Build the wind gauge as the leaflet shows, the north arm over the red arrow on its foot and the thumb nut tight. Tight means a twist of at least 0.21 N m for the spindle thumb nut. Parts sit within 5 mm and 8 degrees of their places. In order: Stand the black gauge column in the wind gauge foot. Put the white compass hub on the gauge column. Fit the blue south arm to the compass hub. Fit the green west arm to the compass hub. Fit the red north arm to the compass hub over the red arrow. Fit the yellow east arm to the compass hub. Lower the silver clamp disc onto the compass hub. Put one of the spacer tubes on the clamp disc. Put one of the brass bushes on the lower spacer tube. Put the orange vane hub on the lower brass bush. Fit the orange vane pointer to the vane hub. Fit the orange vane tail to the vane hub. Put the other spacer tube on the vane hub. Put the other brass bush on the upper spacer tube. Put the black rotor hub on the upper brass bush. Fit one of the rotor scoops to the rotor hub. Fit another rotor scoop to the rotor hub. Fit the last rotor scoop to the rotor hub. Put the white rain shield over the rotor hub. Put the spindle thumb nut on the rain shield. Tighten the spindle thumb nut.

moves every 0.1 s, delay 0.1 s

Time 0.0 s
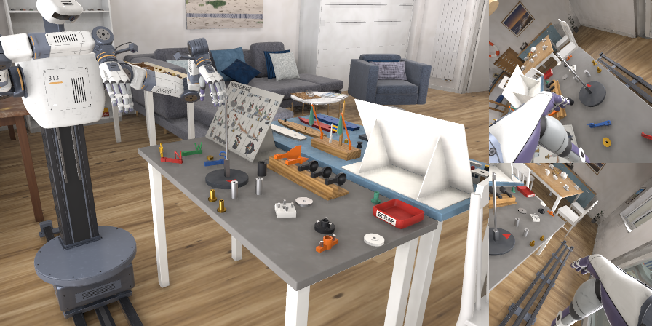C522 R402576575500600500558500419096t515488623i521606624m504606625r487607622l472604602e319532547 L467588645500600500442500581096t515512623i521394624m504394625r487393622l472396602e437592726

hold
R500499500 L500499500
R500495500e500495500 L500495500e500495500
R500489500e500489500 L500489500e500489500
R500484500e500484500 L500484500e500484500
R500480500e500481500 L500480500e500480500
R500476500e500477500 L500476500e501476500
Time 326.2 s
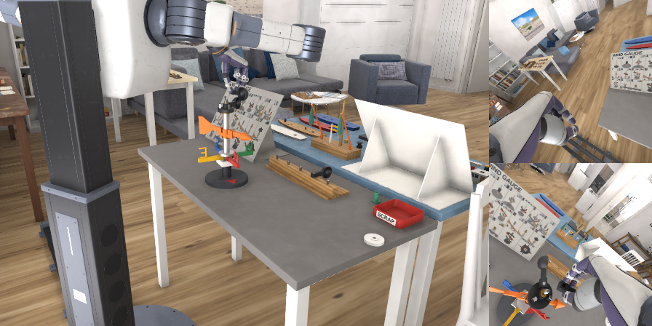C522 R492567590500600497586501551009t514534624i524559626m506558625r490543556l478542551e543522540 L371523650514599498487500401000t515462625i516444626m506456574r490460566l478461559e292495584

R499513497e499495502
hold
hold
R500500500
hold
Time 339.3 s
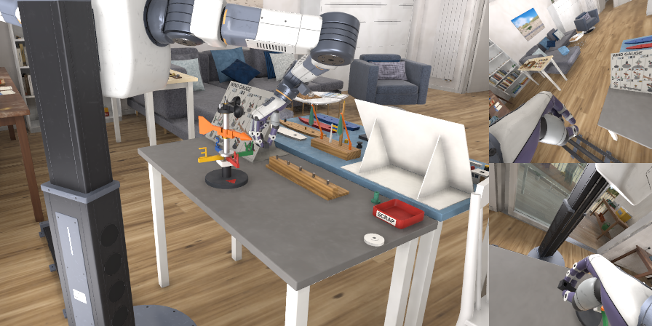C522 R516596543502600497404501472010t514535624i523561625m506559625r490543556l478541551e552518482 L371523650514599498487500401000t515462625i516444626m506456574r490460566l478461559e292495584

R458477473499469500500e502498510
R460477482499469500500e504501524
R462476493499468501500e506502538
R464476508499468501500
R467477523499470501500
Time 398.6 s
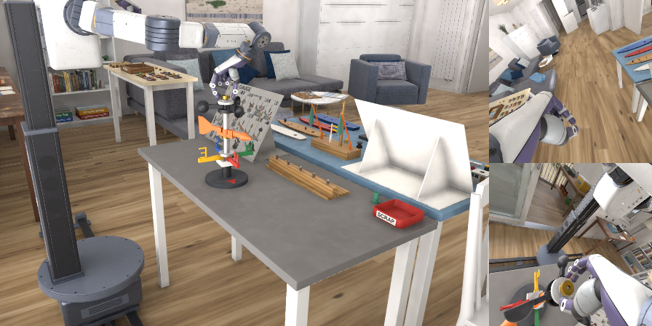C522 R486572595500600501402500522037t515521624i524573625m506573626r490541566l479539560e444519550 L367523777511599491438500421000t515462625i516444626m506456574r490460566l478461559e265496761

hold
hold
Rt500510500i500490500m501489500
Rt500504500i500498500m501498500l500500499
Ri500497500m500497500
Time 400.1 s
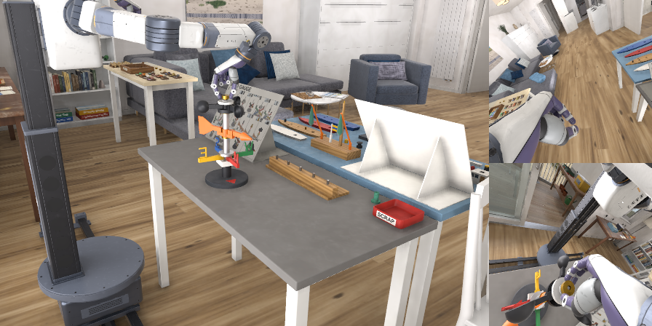C522 R486572594500600500403500526023t515528624i523566625m506565625r490541560l479540554e444519549 L367523777511599491438500421000t515462625i516444626m506456574r490460566l478461559e265496761

R500500500500557500500t501511497i499495499r500501497l500501498
R499500500501558499500t501513497i499494499m499494499
R500500500501558499500t502514496i499493498m499493498l500501499
R500500500501558499500t502515496i499492498r499501499l500501499
R500500500501558500500t503516496i499491498m500492498
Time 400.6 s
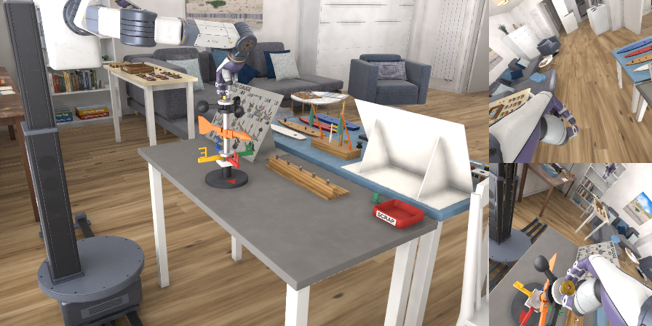C522 R486572594500600499465501593022t514528624i523565625m506565625r491541557l479540552e429513533 L367523777511599491438500421000t515462625i516444626m506456574r490460566l478461559e265496761

R500500500501555499500r499501499l500501499
R500500499500547499500e473486483
R500501499500540499500
R500501500500538500500
R500501500500536500500
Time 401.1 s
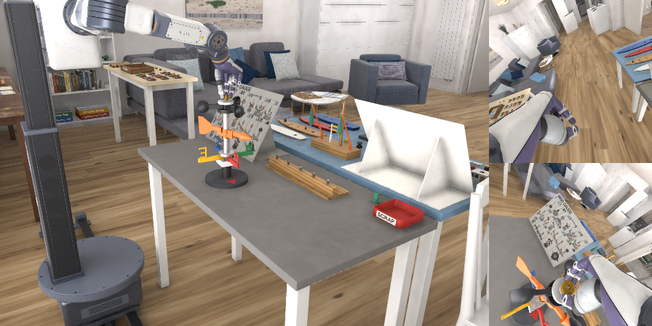C522 R486572594500600499550501586021t515529624i524565625m506564626r490542556l478542551e414504523 L367523777511599491438500421000t515462625i516444626m506456574r490460566l478461559e265496761

R500501500500535500500
R500501500500535500500
R500501500500538500500
R500501500500542500500
R501500500500538499500
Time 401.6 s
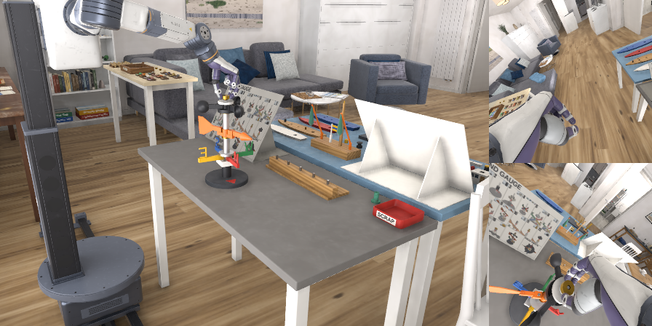C522 R485572594499600499592501540021t515529624i524565625m506564626r490542556l478542551e413503522 L367523777511599491438500421000t515462625i516444626m506456574r490460566l478461559e265496761

R501500500500522499500
hold
hold
R501501499500499500500t502514496i499493498m500494498r500501500
R501501500500495500500t501506499i499497499m500497499
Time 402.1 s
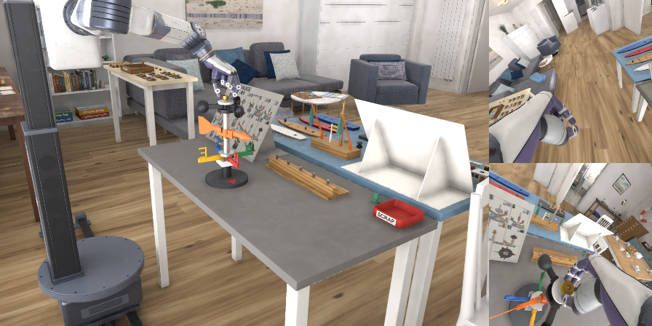C522 R485572594500600500600500506021t515528624i524565625m506564626r490542556l478542551e417505524 L367523777511599491438500421000t515462625i516444626m506456574r490460566l478461559e265496761

R500501500500482501500t500499500i500501500m500501500r500499500
R500501500500468501500t500497500i500503500m500503500r500499500
R500501499500461501500t499496500i500505500m500505500
R500501499500462500500t500493500i500507500m500509500r500499504l501498502
R500500500500464499500t500495500i500505500m500508500l501498505
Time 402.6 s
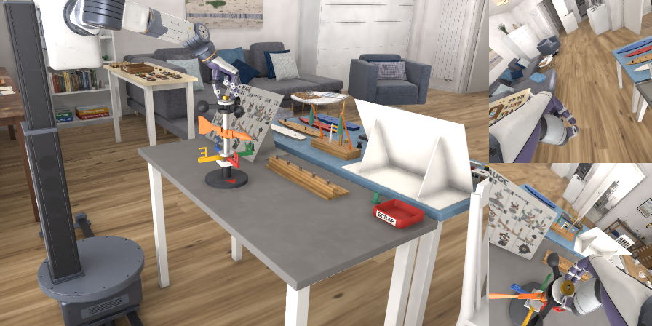C522 R485572594499600500590501543028t515525624i524568625m506567626r490542556l478542550e413502522 L367523777511599491438500421000t515462625i516444626m506456574r490460566l478461559e265496761

R500500500500465499500i500502500m500504500r500499507l500499504
R501500500500464500500l500499503
R501499500500463500500m500499500r500500504l500499504
R500499501501461500500r500500502l501499504
R500500501501454501500r500500502l500500503
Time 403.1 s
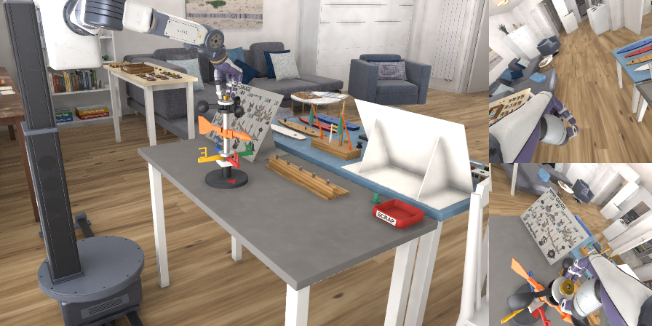C522 R486572594500600499548501588038t515520624i524573625m506574626r490540564l478539556e415503523 L367523777511599491438500421000t515462625i516444626m506456574r490460566l478461559e265496761

R500500500500448501500
R500500501500444500500r500500501l500500501
R500500501500442500500
R500501501499442500500e538520535
R500500500499442500500
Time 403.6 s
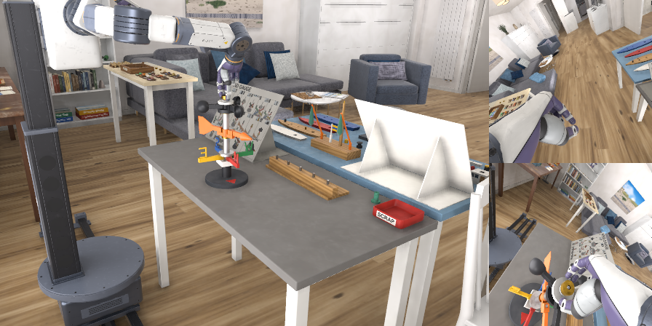C522 R486572594500600500460500592038t515520624i524573625m506574626r490540566l478539560e430514533 L367523777511599491438500421000t515462625i516444626m506456574r490460566l478461559e265496761

R500499500499443500500
R499500500498445501500e526508534
R500500500498463500500
R501500500498484500500
hold
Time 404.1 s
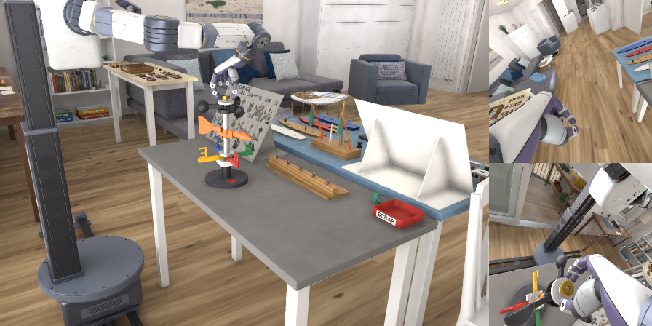C522 R486572595500600501403500524038t515520624i524573625m506574626r490540566l478539560e444519549 L367523777511599491438500421000t515462625i516444626m506456574r490460566l478461559e265496761

hold
hold
R500500500500500500500t500511500i500489500m500489500
Rt500505499i500498499m500497499
Rt500503500i500497500m500497500
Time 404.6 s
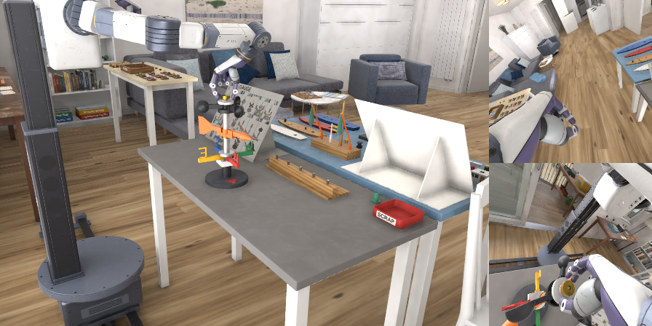C522 R486572594500600500402500522034t515522625i524571626m506571626r490540566l478539560e444519550 L367523777511599491438500421000t515462625i516444626m506456574r490460566l478461559e265496761

Rt500501500i500498500m500498500
Rt501508499i499493500m500494499r500500499l501501499
Rt501515496i499491498m500492497r500500497l501500497
Rt501517495i499492498m500492497l501500497
Rr500500497l501500497
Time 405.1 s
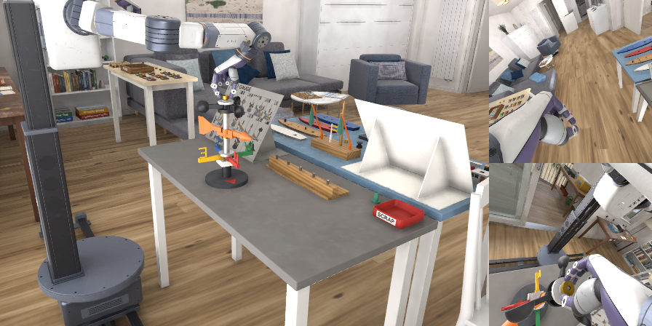C522 R486572594500600500402500522022t515528624i524564625m506565625r490540565l479539558e444519550 L367523777511599491438500421000t515462625i516444626m506456574r490460566l478461559e265496761

Rt501516495i499492497m500491497r500500497l501501497
hold
R500500500500510500500i499492498r500500497l500500498
R500500500500532500500l500500498
R499500500500549499500r500501497l500500498
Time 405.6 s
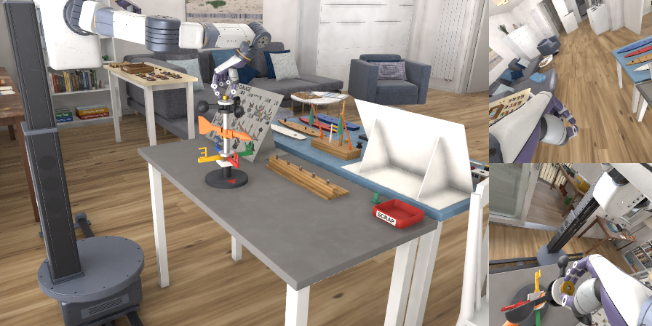C522 R486572594500600499403500526021t515528624i524563625m506565625r490540560l479540554e444519549 L367523777511599491438500421000t515462625i516444626m506456574r490460566l478461559e265496761

R500500500500557499500
R500500500501558500500
R501500500501558500500i498493498r500501498l500501499
R501500500500559499500
R501500499500559499500
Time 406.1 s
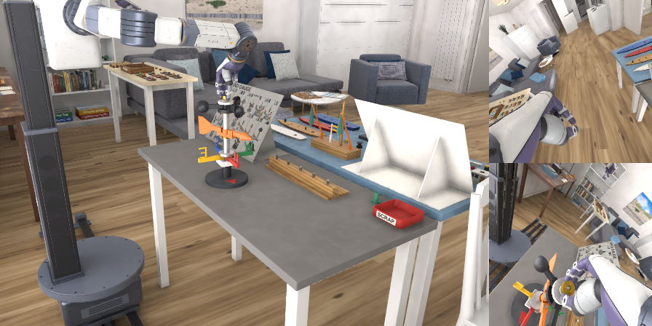C522 R486572594499600499464501593021t515528624i524563625m506565625r490541557l479540552e429513533 L367523777511599491438500421000t515462625i516444626m506456574r490460566l478461559e265496761

R501500499501554499500r499501499l500501499
R501500499501546499500e473483484
R501500499500540499500
R501500499500538499500
R500500499500536499500
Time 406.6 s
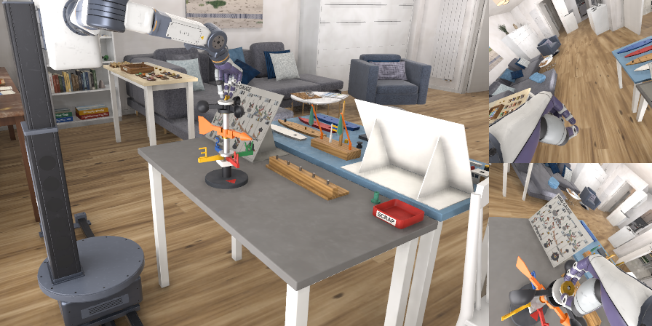C522 R485572594499600499550501586021t515528624i524564625m506565625r490542556l478542551e414504523 L367523777511599491438500421000t515462625i516444626m506456574r490460566l478461559e265496761

R500500499500535500500
R500501499500536500500
R500501499500539500500
R500500499500542500500
R501500499500537500500
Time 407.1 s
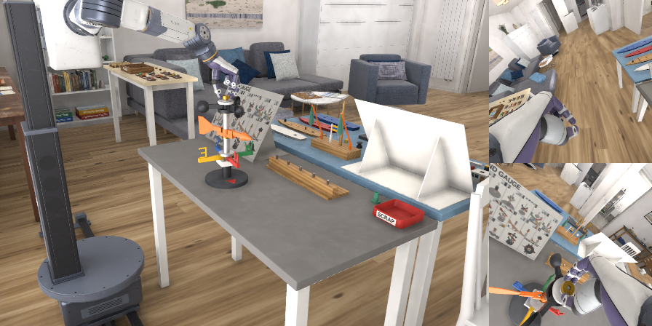C522 R485572595499600500592501539021t515529624i524564625m506565625r490542556l478542551e413501522 L367523777511599491438500421000t515462625i516444626m506456574r490460566l478461559e265496761

R501500499500522499500
hold
hold
R500500498500499501500t501514497i499493498m499493498
R501500498500495501500t500506499i500497499m500497499
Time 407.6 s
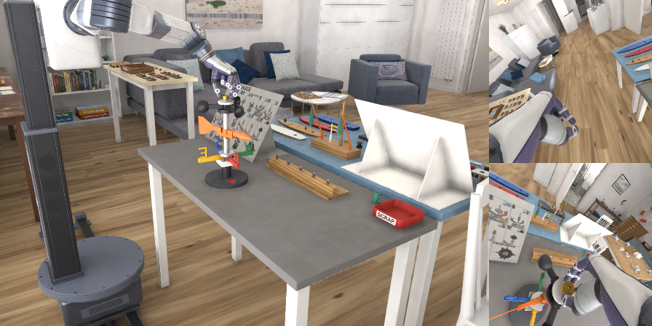C522 R485572595501600500600499506021t515528624i524564625m506565625r490542556l478542551e417504524 L367523777511599491438500421000t515462625i516444626m506456574r490460566l478461559e265496761

R500501499500481501500t500499500i500501500m500501500
R499501499500467501500t500498500i500503500m500503500
R499501499500461500500t499496500i500505500m500505500
R500501499500462500500t499493500i499508500m500507500r500500503l500499503
R501500500500464500500t499495500i499508500r500499503
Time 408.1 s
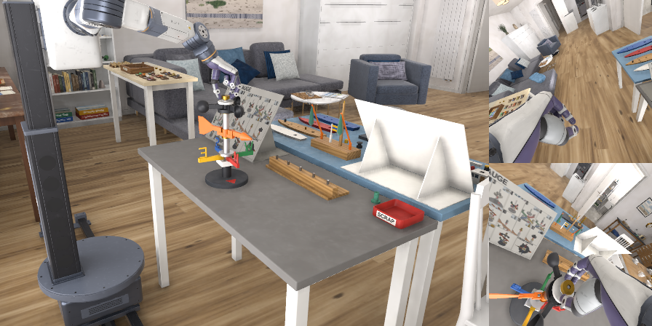C522 R485572594499600499591501542027t516526624i524568626m506568625r490542556l478542551e413501522 L367523777511599491438500421000t515462625i516444626m506456574r490460566l478461559e265496761

R501499501501466500500i500504500m500503500r500498507l501498506
R501499501501466500500r500499504l500499504
R501500500501464500500i500498500l500500503
R501500500501463500500r500500502l500500502
R501500500501457500500i500499500
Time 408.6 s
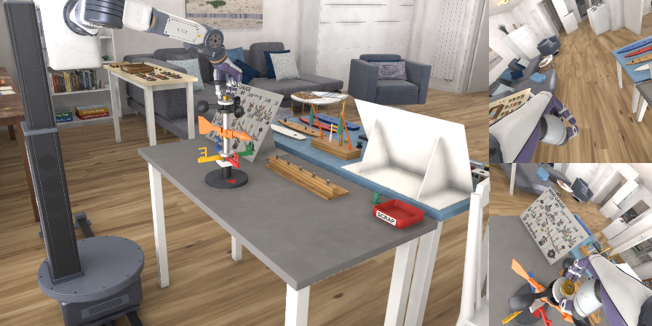C522 R485572594499600499549502587038t515521624i524574626m506573625r490541562l478540557e415502523 L367523777511599491438500421000t515462625i516444626m506456574r490460566l478461559e265496761

R501500500500450500500r500500502
R501499501500444500500r500500502l501500501
R500500501500442500500l501500501
R500501501500442500500e539524535
R500501500499442500500
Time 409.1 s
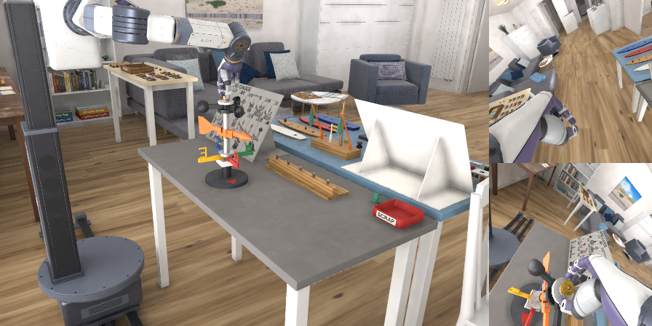C522 R486572594501600500464500593037t515520624i524573626m506573625r490541565l479539559e429514532 L367523777511599491438500421000t515462625i516444626m506456574r490460566l478461559e265496761

R500500500499443500500e534511538
R499501499498444500500
R500500500498459500500
R500500500498481500500
hold
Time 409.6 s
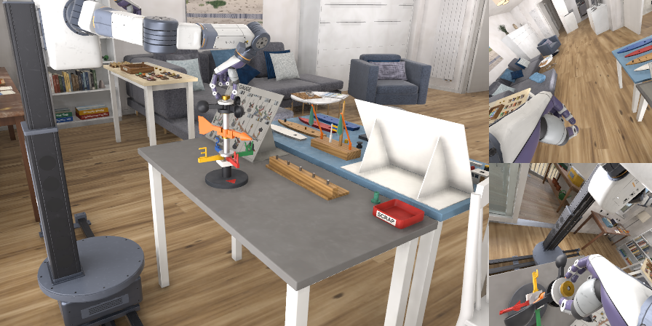C522 R486572595500600501403500526037t515520624i524573626m506573625r490541565l479539559e443520549 L367523777511599491438500421000t515462625i516444626m506456574r490460566l478461559e265496761

R500500498499499500500
hold
hold
Rt500508500i500494500m500491500
Rt500511500m500489500
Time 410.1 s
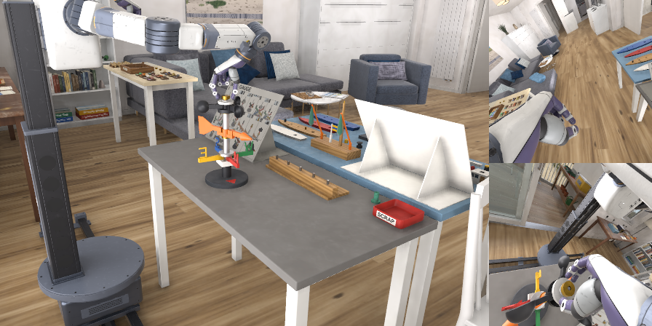C522 R486572594500600500402500521037t515520624i524573626m506573625r490541565l479539559e444520550 L367523777511599491438500421000t515462625i516444626m506456574r490460566l478461559e265496761

Ri500494500m500495500
Rt500499500i500494500m500499500
Rt501504498i500498499m500497498
Rt501511497i499496498m500493497r500500498l500500498
Rt501513497i499496498r500500497
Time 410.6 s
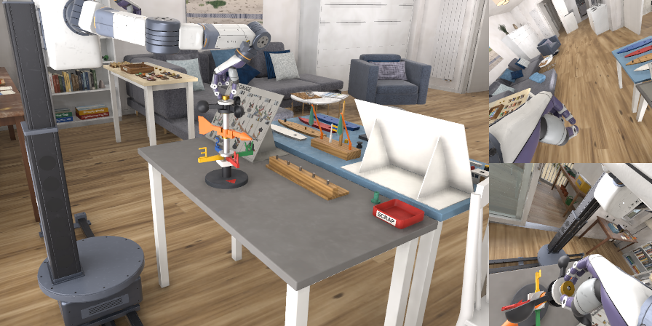C522 R486572594500600500402501521023t515527624i524565625m506565625r490541565l479539559e444520550 L367523777511599491438500421000t515462625i516444626m506456574r490460566l478461559e265496761

R500500500l501500497
R499500500500507500500r500500497
R499500500500527500500r500500497l501501498
R499500500500547500500m500494498l500500498
R499500499500556500500t502513496i499495499m500493498r500501497l500500498
R499500499501558499500t503515496i499494499l500500498
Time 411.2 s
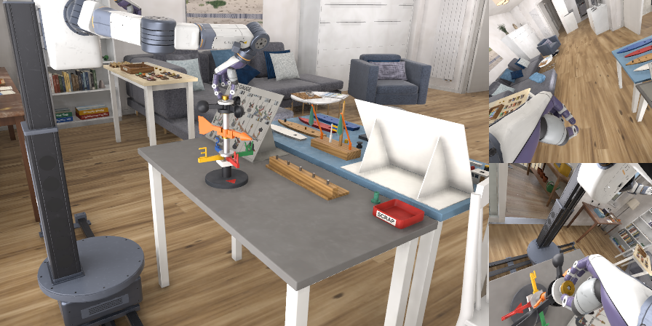C522 R486572594500600499415501553022t514528624i524565625m506565625r490541560l479540555e440519544 L367523777511599491438500421000t515462625i516444626m506456574r490460566l478461559e265496761

R500500500501559499500t503516495m499492497r500501497l500501498
R500500500501559500500t503516496l500501498
R500500499501558500500r500501498
R500500499501555499500i499493498l500501499
R500500500500548499500
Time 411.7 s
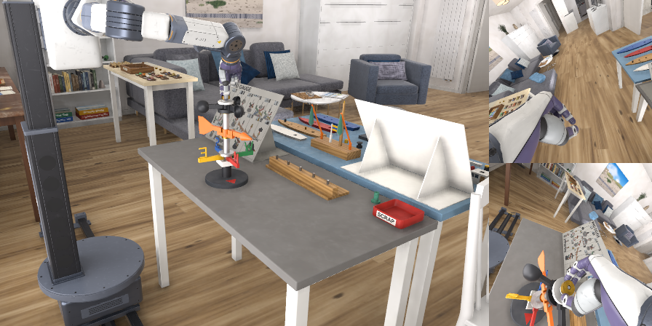C522 R486572594499600499501501600021t514529624i524565625m506565625r490542557l478541552e422509527 L367523777511599491438500421000t515462625i516444626m506456574r490460566l478461559e265496761

R500500500500542499500e481486490
R500501499500539499500
R500501499501536499500
R500500500501535500500t502512497i499494498m500493498r500501499
R500500500500534500500t502514496i499492498m500492498
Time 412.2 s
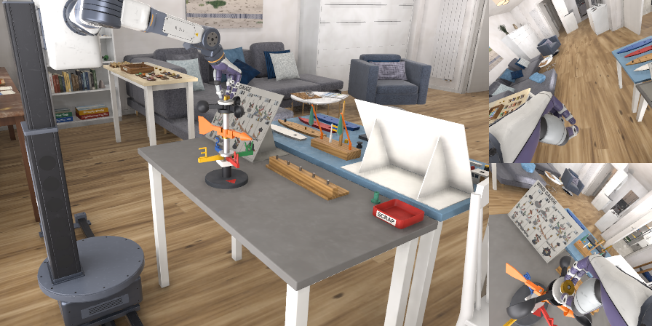C522 R485572594500600499569501573021t515529624i524566625m506565625r490542556l478542551e413501522 L367523777511599491438500421000t515462625i516444626m506456574r490460566l478461559e265496761

R500501500500536500500m500492497
R500501500500540500500
R501500500500540499500
R501500500500527499500
hold
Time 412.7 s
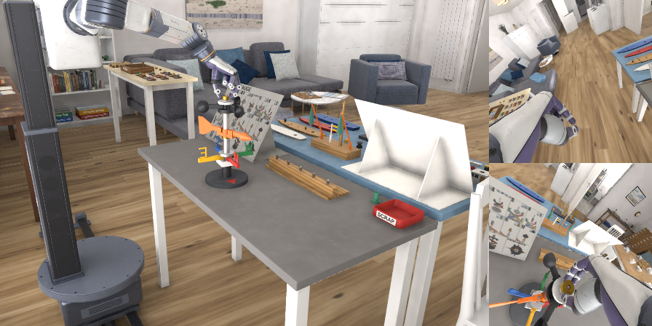C522 R485572594500600500599500516021t515529624i524565625m506564625r490543556l478542551e415503523 L367523777511599491438500421000t515462625i516444626m506456574r490460566l478461559e265496761

Rt502513496i498494498m500494498
Rt502510498i499495499m500495499
hold
Rt501505499i500498499m500497499
R500501500500498500500t500501500i500500499m500500499
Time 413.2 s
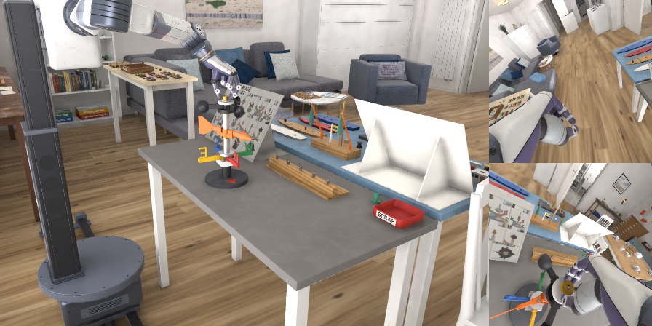C522 R485572594500600500600500506022t515528624i524565625m506564625r490543556l478542551e417504524 L367523777511599491438500421000t515462625i516444626m506456574r490460566l478461559e265496761

R500501500500489500500t500498500i500502500m500502500
R500502500500474501500t500496500i500504501m500504500
R499501500500463501500t500494499i500507500m500508500r500499502l500499501
R499500500500462500500t500495500m500508500r500497503l500500503
R500499500500464500500i500503500m500505500r500499505l500499504
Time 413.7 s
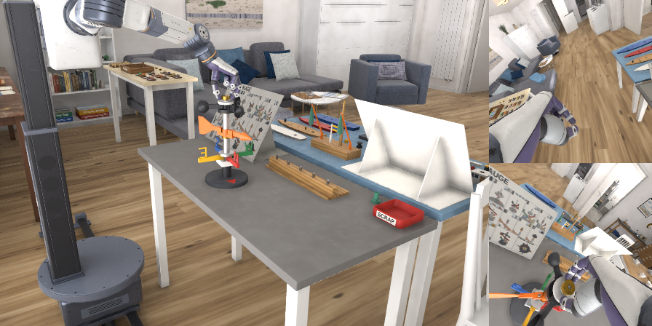C522 R485573594499600499590501543033t515523624i524571625m506571625r490542557l478541552e414501523 L367523777511599491438500421000t515462625i516444626m506456574r490460566l478461559e265496761

R501499500501466500500m500501500r500499503
R501499500501466500500r500501505l501498504
R501500500501465500500r500499505
R500500500500463500500r500499505l501499503
R500500500500461500500r500500502
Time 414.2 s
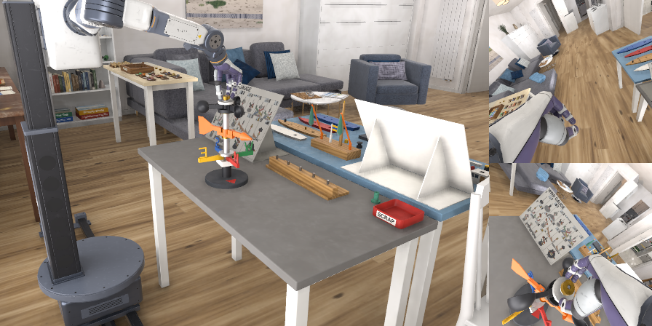C522 R486572594499600499549501587038t515520624i524573625m506573625r490541564l479539558e414501523 L367523777511599491438500421000t515462625i516444626m506456574r490460566l478461559e265496761

R500500501500453500500r500500501l500500502
R500500501501446500500l500500501
R500501500500442500500
R500501500500443500500
R501500500499443500500e537524536
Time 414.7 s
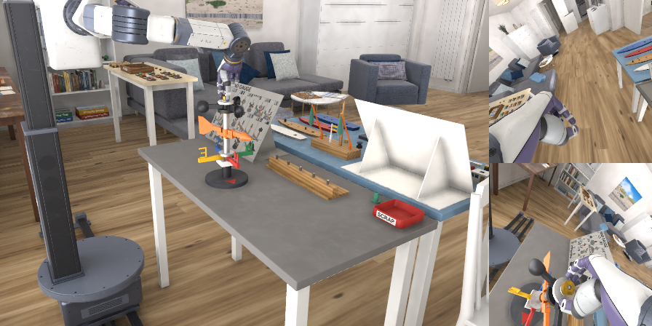C522 R486572594501600500463500593038t515520624i524573625m506573625r490540566l479539560e427513531 L367523777511599491438500421000t515462625i516444626m506456574r490460566l478461559e265496761

R501500500499443500500
R500500500498443500500
R500501500498450501500
R501500500498470500500
R500500500498489500500
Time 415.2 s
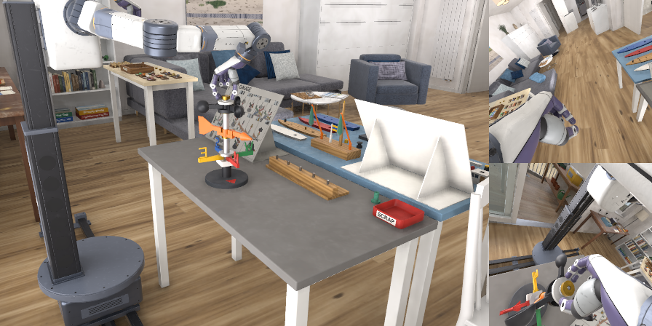C522 R486572595500600501403500526038t515520624i524573625m506573625r490540566l479539560e443522548 L367523777511599491438500421000t515462625i516444626m506456574r490460566l478461559e265496761

R500500499499498500500
hold
hold
Rt500503500i500497500m500498500
Rt500508500i500492500m500492500
